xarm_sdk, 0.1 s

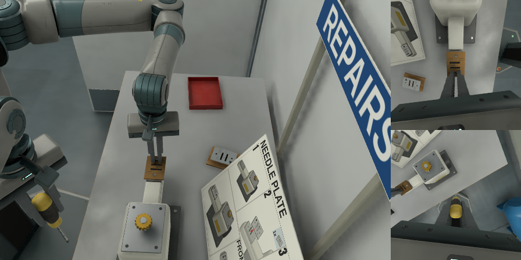R 396 -139 292, 0 0 -100, -42 -91 0, 29. L 498 163 121, 0 0 -100, -93 -38 0, 8. Base. Camera 724 -343 870, -15 64 -75, 96 27 4
right.set_servo_cartesian([396.4, -138.7, 291.6, 180.0, 0.0, -25.1])
right.set_gripper_position(192)
left.set_servo_cartesian([497.7, 162.9, 121.1, 179.8, 0.0, -67.7])
left.set_gripper_position(54)
base.move(0.0, 0.0, 0.0)

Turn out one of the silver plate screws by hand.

right.set_servo_cartesian([396.6, -138.7, 291.7, 179.9, 0.0, -25.1])
right.set_gripper_position(0)
left.set_servo_cartesian([497.3, 162.8, 121.2, 180.1, 0.2, -54.6])
left.set_gripper_position(37)
base.move(0.1, 0.0, 0.0)
